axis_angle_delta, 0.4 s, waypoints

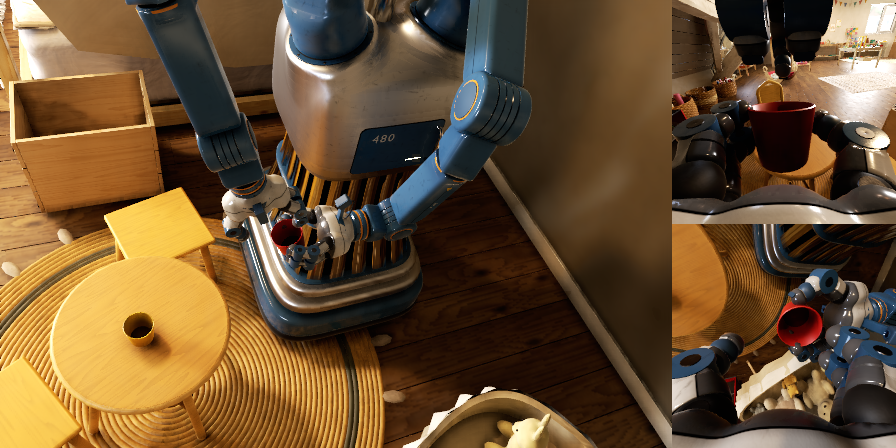R 290 -291 658, 0 32 -95, 0 95 32, 76, tips 0 -50 116, 15 48 117, -15 48 117. L 290 -243 597, 0 -100 3, -100 0 0, 47, tips 0 34 115, 15 -38 117, -16 -33 117. Camera 828 -483 1417, -53 32 -79, 33 93 15

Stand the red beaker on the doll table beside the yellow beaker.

right position: 0.1 2.9 -2.8; rotation: 0.99 -0.01 0.13 0.5; gripper: 7.6; thumb: 0.0 0.0 0.0; index: 0.0 0.0 0.0; middle: 0.0 0.1 0.0
left position: 0.0 0.0 0.0; gripper: 3.2; thumb: 0.0 -1.6 -0.6; index: 0.0 1.8 -0.6; middle: 0.0 1.2 -0.4
